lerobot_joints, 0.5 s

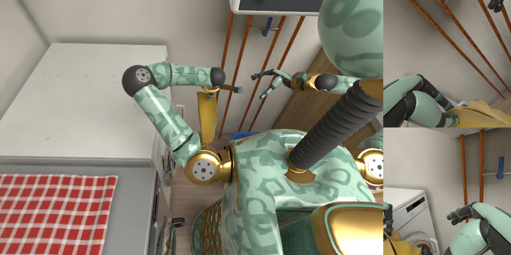R joints 116 53 64 122 72 20 -83, 408 -23 931, -9 79 -61, 99 12 0, 81, tips 13 -10 103, 18 89 104, 3 90 105. L joints 135 43 52 127 74 64 -90, 403 146 885, 0 0 -100, -100 -9 0, 0, tips 10 -30 105, 14 -41 105, 5 -37 52. Torso joints 573. Camera -115 217 1439, 56 -1 -83, 1 -100 2
{"right_j1.pos": 116.3, "right_j2.pos": 53.1, "right_j3.pos": 63.5, "right_j4.pos": 121.5, "right_j5.pos": 72.1, "right_j6.pos": 19.5, "right_j7.pos": -82.6, "right_grip.pos": 100, "right_thumb_x.pos": 12.6, "right_thumb_y.pos": -10.4, "right_thumb_z.pos": 103.3, "right_index_x.pos": 17.8, "right_index_y.pos": 89.0, "right_index_z.pos": 104.3, "right_middle_x.pos": 3.4, "right_middle_y.pos": 89.6, "right_middle_z.pos": 105.3, "left_j1.pos": 134.7, "left_j2.pos": 43.2, "left_j3.pos": 52.4, "left_j4.pos": 126.8, "left_j5.pos": 73.6, "left_j6.pos": 64.1, "left_j7.pos": -90.1, "left_grip.pos": 0, "left_thumb_x.pos": 10.5, "left_thumb_y.pos": -30.3, "left_thumb_z.pos": 105.1, "left_index_x.pos": 14.2, "left_index_y.pos": -41.4, "left_index_z.pos": 105.0, "left_middle_x.pos": 5.4, "left_middle_y.pos": -37.5, "left_middle_z.pos": 52.4, "t1.pos": 572.8}

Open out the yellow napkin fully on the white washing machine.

{"right_j1.pos": 75.8, "right_j2.pos": 57.4, "right_j3.pos": 79.3, "right_j4.pos": 112.4, "right_j5.pos": 46.5, "right_j6.pos": -3.9, "right_j7.pos": -74.3, "right_grip.pos": 100, "right_thumb_x.pos": 12.6, "right_thumb_y.pos": -10.3, "right_thumb_z.pos": 103.3, "right_index_x.pos": 17.8, "right_index_y.pos": 89.0, "right_index_z.pos": 104.3, "right_middle_x.pos": 3.4, "right_middle_y.pos": 89.6, "right_middle_z.pos": 105.3, "left_j1.pos": 144.9, "left_j2.pos": 44.0, "left_j3.pos": 59.1, "left_j4.pos": 116.6, "left_j5.pos": 92.3, "left_j6.pos": 71.2, "left_j7.pos": -107.4, "left_grip.pos": 0, "left_thumb_x.pos": 15.3, "left_thumb_y.pos": -53.9, "left_thumb_z.pos": 95.6, "left_index_x.pos": 18.2, "left_index_y.pos": -20.4, "left_index_z.pos": 93.9, "left_middle_x.pos": 5.4, "left_middle_y.pos": -37.5, "left_middle_z.pos": 53.2, "t1.pos": 573.4}
